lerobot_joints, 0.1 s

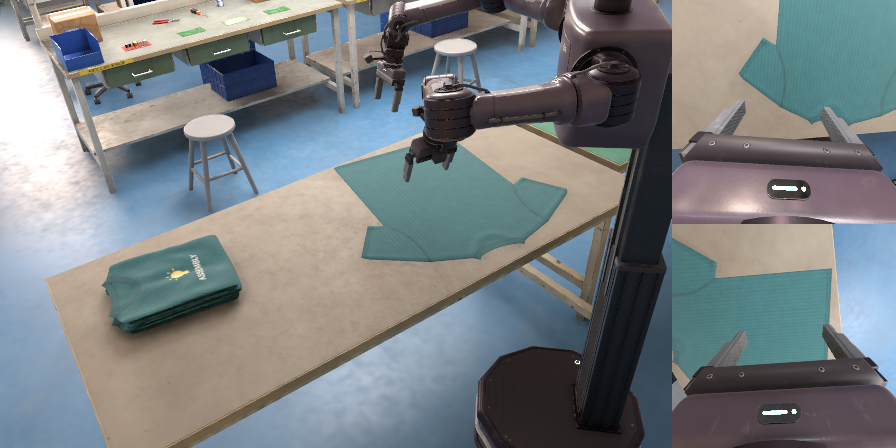R joints 95 48 -120 50 -60 25 -118, 617 -464 301, 16 12 -98, 59 -81 0, 110. L joints 90 20 -105 106 -58 -14 -61, 444 -41 298, 20 -28 -94, -81 -59 0, 110. Torso joints 945. Base. Camera 316 1372 1147, 22 -78 -58, -97 -22 -8
{"right_j1.pos": 95.2, "right_j2.pos": 48.3, "right_j3.pos": -120.0, "right_j4.pos": 49.7, "right_j5.pos": -60.3, "right_j6.pos": 25.4, "right_j7.pos": -118.3, "right_grip.pos": 100, "left_j1.pos": 90.1, "left_j2.pos": 20.3, "left_j3.pos": -105.0, "left_j4.pos": 106.1, "left_j5.pos": -58.0, "left_j6.pos": -14.4, "left_j7.pos": -61.5, "left_grip.pos": 100, "t1.pos": 945.3, "forward.pos": 0.0, "left.pos": 0.0, "turn_left.pos": 0.0}

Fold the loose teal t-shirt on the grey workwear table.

{"right_j1.pos": 94.9, "right_j2.pos": 47.6, "right_j3.pos": -120.1, "right_j4.pos": 48.8, "right_j5.pos": -60.2, "right_j6.pos": 25.9, "right_j7.pos": -118.3, "right_grip.pos": 100, "left_j1.pos": 90.0, "left_j2.pos": 20.4, "left_j3.pos": -105.1, "left_j4.pos": 105.6, "left_j5.pos": -57.8, "left_j6.pos": -14.2, "left_j7.pos": -61.9, "left_grip.pos": 100, "t1.pos": 945.3, "forward.pos": -0.7, "left.pos": -0.7, "turn_left.pos": -0.1}
